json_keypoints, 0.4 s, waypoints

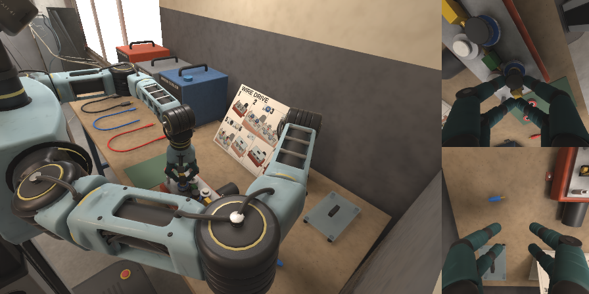R 498 -364 1001, 0 1 -100, -3 100 1, 40, tips 19 -28 131, 19 28 131, -19 28 131, -19 -28 131. L 375 -80 944, 8 12 -99, -84 55 0, 20, tips 19 17 131, 19 -19 131, -19 -6 128, -19 7 128. Base. Camera 92 -562 1456, 55 60 -58, 76 -65 6
{"right": {"points": [498.6, -364.3, 1121.2, 499.3, -393.8, 1001.0, 497.4, -333.6, 1001.3], "thumb": [18.7, -28.2, 131.0], "index": [18.6, 28.2, 131.3], "middle": [-18.6, 28.2, 131.0], "ring": [-18.6, -28.3, 131.5]}, "left": {"points": [366.1, -94.3, 1062.3, 358.5, -69.3, 943.5, 391.7, -90.9, 943.5], "thumb": [18.8, 16.7, 131.4], "index": [18.6, -19.2, 130.9], "middle": [-18.6, -5.7, 127.8], "ring": [-18.6, 6.9, 127.9]}, "base": [0.0, 0.0, 0.000]}

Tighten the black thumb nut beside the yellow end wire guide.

{"right": {"points": [498.5, -364.7, 1121.1, 499.2, -394.2, 1000.9, 497.2, -333.9, 1001.2], "thumb": [18.7, -28.3, 131.3], "index": [18.6, 28.6, 131.2], "middle": [-18.6, 28.3, 131.2], "ring": [-18.6, -28.4, 131.4]}, "left": {"points": [366.1, -95.8, 1062.8, 373.3, -75.9, 944.1, 386.7, -96.2, 944.0], "thumb": [18.8, -0.5, 123.3], "index": [18.6, 7.1, 118.8], "middle": [-18.6, 8.8, 119.6], "ring": [-18.6, -7.5, 119.7]}, "base": [-0.1, 0.0, 0.000]}
